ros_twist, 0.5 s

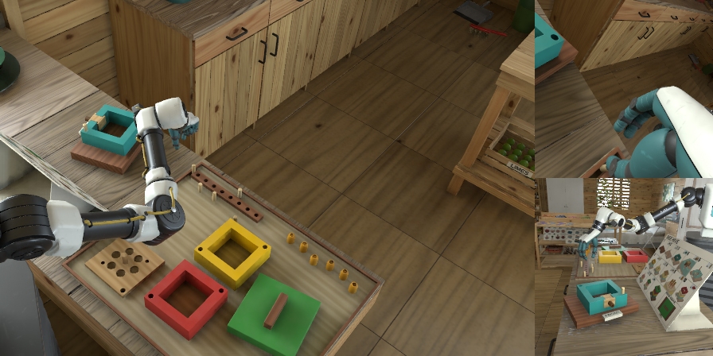R 480 -606 144, 0 0 -100, 85 -52 0, 29, tips 15 25 125, 24 69 125, 7 69 125, -10 40 66, -22 39 60. Base. Camera -712 -291 1288, 61 -32 -72, -37 -92 10

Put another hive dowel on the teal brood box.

twist: {linear: {x: -0.038, y: -0.067, z: -0.095}, angular: {x: 0.00, y: -0.01, z: -0.49}}
gripper: {position: 0.029}
thumb: {thumb_x: 0.000, thumb_y: 0.000, thumb_z: 0.000}
index: {index_x: 0.000, index_y: 0.000, index_z: 0.000}
middle: {middle_x: 0.000, middle_y: 0.000, middle_z: 0.000}
ring: {ring_x: 0.000, ring_y: 0.000, ring_z: 0.000}
little: {little_x: 0.000, little_y: 0.000, little_z: 0.000}
cmd_vel: {linear: {x: 0.000, y: 0.000}, angular: {z: 0.000}}
